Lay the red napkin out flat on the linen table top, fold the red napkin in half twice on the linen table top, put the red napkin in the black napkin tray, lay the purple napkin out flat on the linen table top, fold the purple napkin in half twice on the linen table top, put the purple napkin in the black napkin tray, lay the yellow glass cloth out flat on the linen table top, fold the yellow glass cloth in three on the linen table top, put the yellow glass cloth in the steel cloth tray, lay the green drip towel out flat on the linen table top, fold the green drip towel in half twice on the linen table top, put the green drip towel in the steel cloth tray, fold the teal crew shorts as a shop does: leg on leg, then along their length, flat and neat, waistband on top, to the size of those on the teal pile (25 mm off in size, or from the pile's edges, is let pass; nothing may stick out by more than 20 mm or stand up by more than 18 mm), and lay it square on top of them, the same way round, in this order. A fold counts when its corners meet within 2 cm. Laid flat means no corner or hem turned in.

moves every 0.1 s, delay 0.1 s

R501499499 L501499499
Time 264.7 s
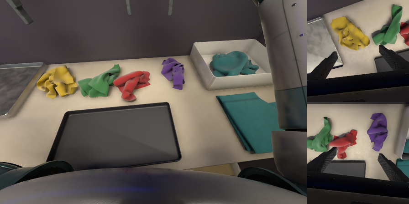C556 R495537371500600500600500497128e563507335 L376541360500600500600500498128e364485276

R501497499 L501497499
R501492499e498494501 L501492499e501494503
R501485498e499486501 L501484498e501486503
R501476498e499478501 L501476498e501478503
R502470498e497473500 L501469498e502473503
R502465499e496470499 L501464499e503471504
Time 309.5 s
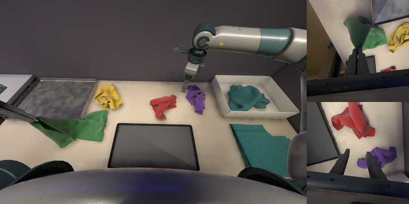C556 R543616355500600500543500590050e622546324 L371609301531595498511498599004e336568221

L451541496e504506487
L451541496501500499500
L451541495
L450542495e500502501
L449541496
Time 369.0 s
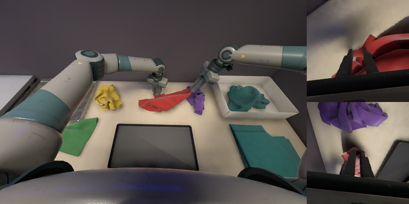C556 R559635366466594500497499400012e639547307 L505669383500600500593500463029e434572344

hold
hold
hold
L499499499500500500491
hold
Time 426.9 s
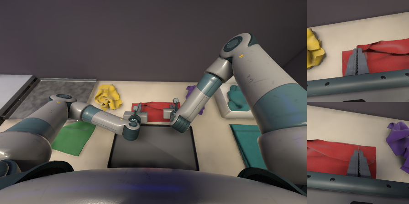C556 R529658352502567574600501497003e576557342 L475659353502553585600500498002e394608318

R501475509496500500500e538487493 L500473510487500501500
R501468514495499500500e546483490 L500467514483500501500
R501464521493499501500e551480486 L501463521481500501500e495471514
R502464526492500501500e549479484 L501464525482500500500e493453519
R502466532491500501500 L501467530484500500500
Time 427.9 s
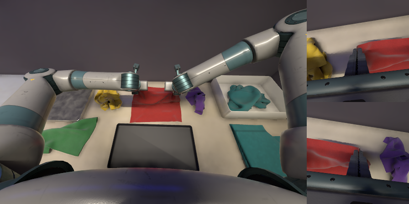C556 R530638373502583556600500497003e600538335 L475638374501583556600501498002e390582330

R501509545482500501500 L502508544482500500500
R500513544482500501500 L501513542482500500500
R500517541482500502500 L501518541482500500500
R499522538483500502500 L501523538483500500500
R500528534485500502500 L501529535484500500500
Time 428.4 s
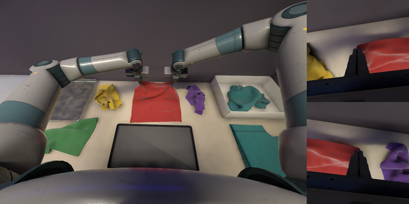C556 R531644391501595532600500497003e596535336 L476644392500595532600501498002e397576334

R501533530485499501500 L501534531486500500500
R502537527486499500500 L500538528486500500500
R501539524485500500500 L500540525486500500500
R500539519486500500500 L500540519486500500500
R500537514487500501500 L500537514487500501500
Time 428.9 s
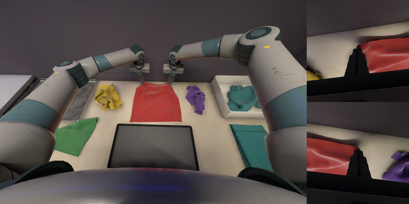C556 R531659404500600510600500497003e584551340 L476659405501600510600500498002e413580339

R500530507491500501500 L500531507
R500523502 L500523502496500501500
R500515499 L500515499e516505500
R500510498 L500510499
R500506499
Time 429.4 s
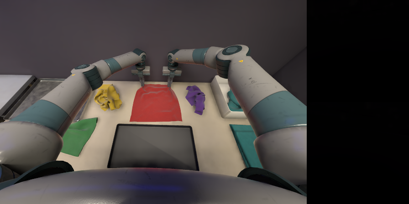C556 R530670407499600499600501497003e573566341 L476670408500600500600500498002e427585340

hold
hold
hold
R502501499500500500514 L498501499500500500514
R503501499500500500512 L497501499500500500512
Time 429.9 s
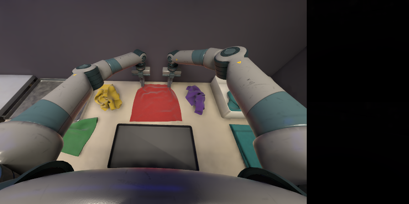C556 R530671407499600500600501497003e573567342 L476671409500600500600500498002e428585340

R505501498 L495501499
R506501498500500500508 L494501498500500500509
R507501498 L493501498
R508501498500500500510 L492501498500500500510
R508501498 L492501499
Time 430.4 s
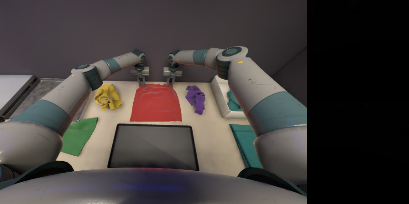C556 R532671407499600500600501497034e574567341 L474671409500600500600500498033e427585340

R508501498500500500510 L493501499500500500510
R508501498 L493501499
R508501498500500500510 L493501499500500500510
R508501498 L492501498
R507501498500500500505 L492501498500500500505
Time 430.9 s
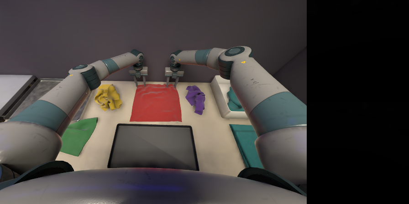C556 R535671407499600500600501497054e576567341 L472671409500600500600500498053e425585340

R506501498 L493501498
R505501498 L495501498
hold
hold
L499501499
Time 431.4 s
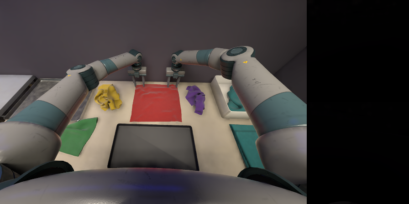C556 R537671407500600500600500497058e578566341 L470671409500600500600500498057e423585340

hold
R501501499
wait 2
R501494498 L500494497
R501485496 L500485496
R501472493 L499473493500501500500
R500461488500502500500 L498462489500503500500
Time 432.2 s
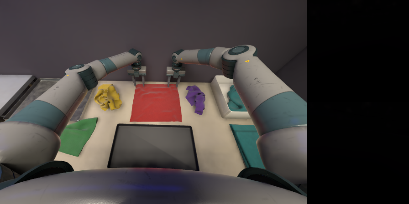C556 R537669406500600500600500497059e579565340 L470669408500600500600500498058e422585339

R502454479500508500500 L495454480500509500500e473479501
R504450471500515500500 L494451471500515500500
R508451463500520500500e532453491 L490451462500519500500
R509454457499522500500 L490454457500521500500
R508464457499522500500 L490464458499522500500
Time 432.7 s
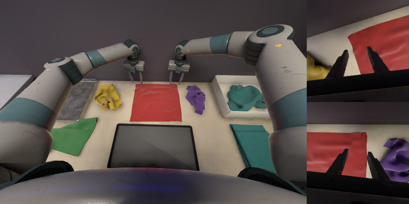C556 R539650397500600501598500481059e590549338 L467650398500600501598500481058e408576338

R506476461499523500504 L492476462499523500504
R505488468499524500500 L495488468499524500500
R504495474499524500500 L497494474499524500500
R503498477499524501500 L498498477499524500500
R502498478499524501500 L498499479499524500500
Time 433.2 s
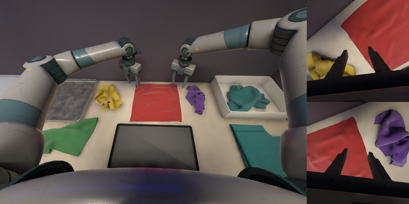C556 R541642383500600501586500450063e600537334 L465643385500600501587500450062e396572335

R502498478499524500500 L498499479499524500500
R502498479499524500500e503493497 L498499480500524500500e493497497
R501499481500524500500 L498499481500524500500
R501499483500524500500 L498499483500524500504
R501500483500523500500 L499499484500524500500
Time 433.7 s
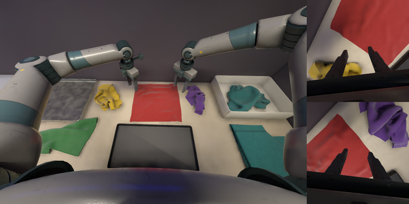C556 R542642375500600500564500423063e604533332 L464642377500600500565500424062e391571333

R501499485499523500504 L499499485500523500500
R501500486499523500500e505503498 L499499486500523500500
R501500487500524500500e508509498 L499499487500523501500
R501500488500524500500 L499499489500524501500
R501499491500524500500 L500499490500524500500
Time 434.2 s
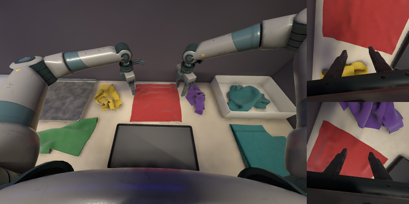C556 R543642370500600500535500406067e606533331 L464642372500600501536501407066e389571331

R500499492500524500500 L500499492499524500500
R500499494500523500500 L500499494499523500500
R500499495500520500500 L499499496500520500500
R500499497500515500500 L500499497500515500500
R500499498500509500500 L500499498500509500500
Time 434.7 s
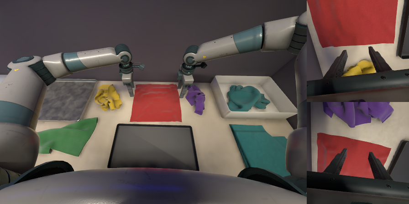C556 R543643367500600500503500400067e608533330 L463643370500600500504500400066e388570331

L500499498500505500500
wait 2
L500499499
hold
R500504499 L501504499
R501513501 L502512500
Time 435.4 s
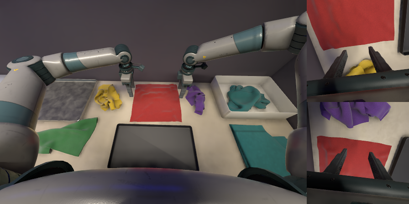C556 R543643367500600500497500400067e608533330 L463643369500600500497500400066e387570331

R501527503 L502526501
R501541506 L503540502
R502550507 L504549503e511524500
R502553507e492544507 L504553502
R502547504e496544504 L503546501e508519499
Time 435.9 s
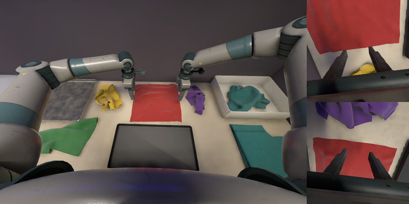C556 R543654369500600500498500400067e605541333 L464654370500600500498500400066e390576331

R502534502 L502534499
R501523500 L501521499
R501517499 L500517498
R500513499 L500513499
R500509499 L500510500
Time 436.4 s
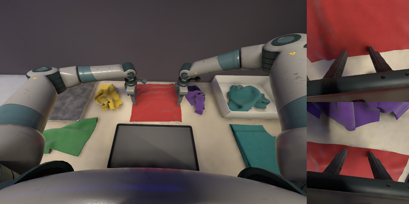C556 R544669370500600500498500400067e604553334 L465668370500600500498500400066e392582331

R500505499
L500502499
R500503498500500500497
hold
hold
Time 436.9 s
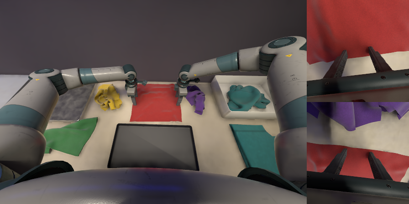C556 R544671371500600500497500400067e604555334 L465671371500600500498500400066e393583331

hold
hold
hold
R500503499500500500495 L500501499500500500492
hold
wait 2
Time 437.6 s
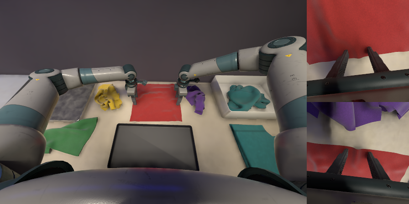C556 R543671371500600500498500400059e604555334 L465671371500600500498500400058e393583331

R501503498500500501493 L500501498500500500494
hold
hold
hold
R501503498500500500493 L500501499500500500494
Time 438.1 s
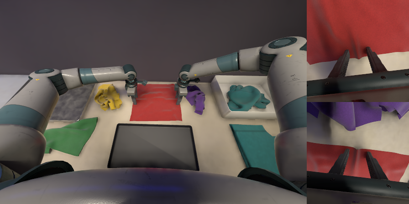C556 R544671371499600500497500400053e604555334 L465671371500600500498500400052e393583331

hold
hold
hold
R501503498500500500494 L500501499500500500493
hold
hold
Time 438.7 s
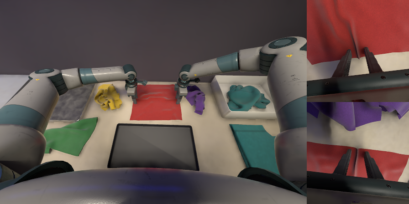C556 R544671371499600500497500400040e604555334 L465671371500600500498500400039e393583331

hold
R501503498500500500493 L500501499500500500494
hold
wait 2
R500503499500500500494 L500501499500500500493
hold
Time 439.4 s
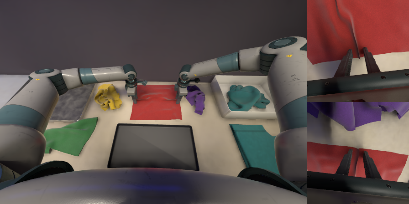C556 R544671371499600500497500400034e604555334 L465671371500600500498500400034e393583331

hold
hold
R501503498500500500493 L500501499500500500494
hold
hold
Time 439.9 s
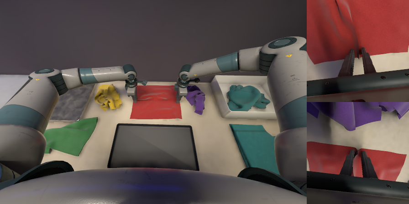C556 R544671371499600500497500400022e604555334 L465671371500600500498500400022e393583331

hold
R501503498500500500493 L499501499500500500493
hold
R501503499500500500492
hold
R501503499500500500497 L500501499500500500494
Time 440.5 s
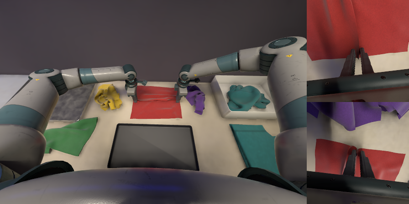C556 R543671371499600500497500400013e604555334 L465671371500600500498500400015e393583331

hold
R501503498500500500496
hold
R501503498500500500490 L500501499500500500497
hold
R501503499500500499494 L500501498500500500504
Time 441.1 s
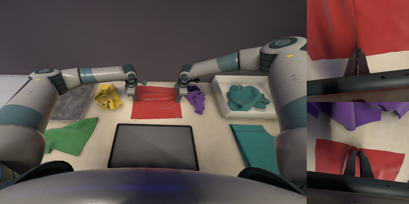C556 R544670371499600500497500400011e604555334 L465671371500600500498500400004e393583331

R501503499500500499494
R501503499500500499494 L500501498500500500495
hold
hold
hold
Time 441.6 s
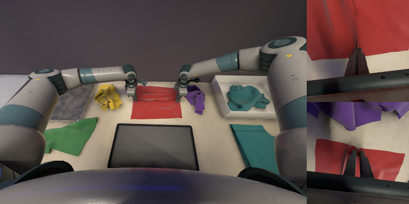C556 R544670371500600500497500400011e604555334 L465671371500600501498501400002e393583331

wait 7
R501494498 L500492499
R500485498 L500483499
R500477498500500500495 L500474499
R501475498 L500472499
R500479499 L500479499
hold
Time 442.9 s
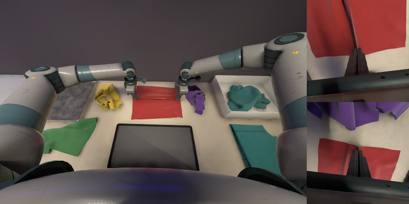C556 R543665370500600500497500400003e605551333 L465664370500600501498501400002e391580330

hold
hold
hold
hold
hold
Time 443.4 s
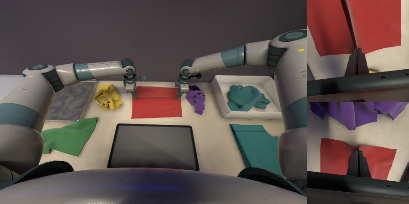C556 R543662370500600500497500400003e606550333 L465662371500600500498500400002e391579331

hold
R501492499 L500492499
R501483499 L500483499
R501470499 L499470499
R501462498e505477496 L499461499
R502456498 L499456500
R502454499 L499455500
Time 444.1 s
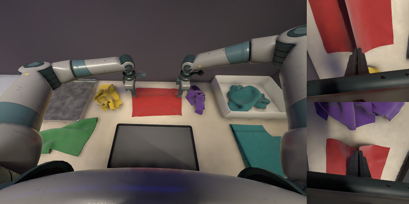C556 R544654370500600500497500400003e608545332 L465654371500600501498501400002e390575331

R502453499 L498454501
R501453501 L499453503
R501453508e499475496 L500453511
R500453517 L501453521
R500456530 L501457533
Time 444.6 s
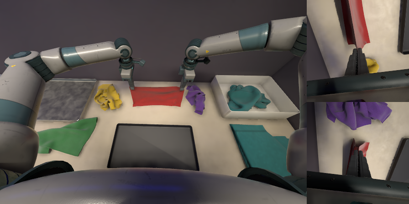C556 R544635371500600500497500400003e611533329 L465635372500600501498501400002e389565333

R500462538 L501463539
R500471537 L501471538
R501478531 L501478531e520485510
R501487519 L500486519
hold
